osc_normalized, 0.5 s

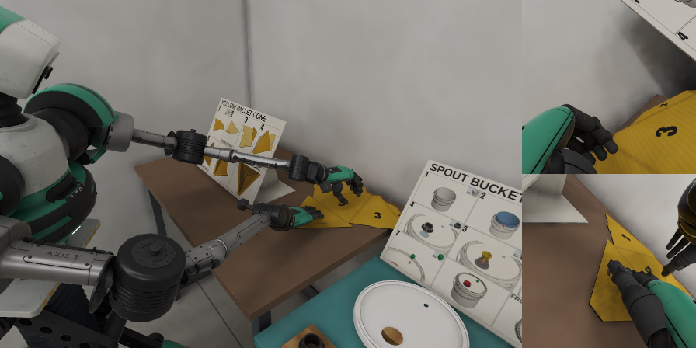R 582 179 807, 13 17 -98, 59 78 21, 28, tips 56 104 74, 26 141 101, 4 153 102, -17 145 98, -40 122 85. L 773 282 868, 41 14 -90, -85 -29 -44, 30, tips 15 -24 124, 21 -69 125, 4 -70 125, -12 -70 122, -28 -72 109. Base. Camera 483 -536 1392, 1 89 -46, 100 -4 -4

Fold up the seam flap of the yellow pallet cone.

[0.016, 0.015, -0.135, 0.000, 0.000, 0.000, 0.42, 0.000, 0.000, 0.000, 0.000, 0.000, 0.000, 0.000, 0.000, 0.000, 0.000, 0.000, 0.000, 0.000, 0.000, 0.000, 0.002, 0.000, -0.157, -0.006, 0.014, -0.001, 0.38, 0.000, 0.000, 0.000, 0.000, 0.000, 0.000, 0.000, 0.000, 0.000, 0.000, 0.000, 0.000, 0.000, 0.000, 0.000, 0.000, 0.000, 0.000]
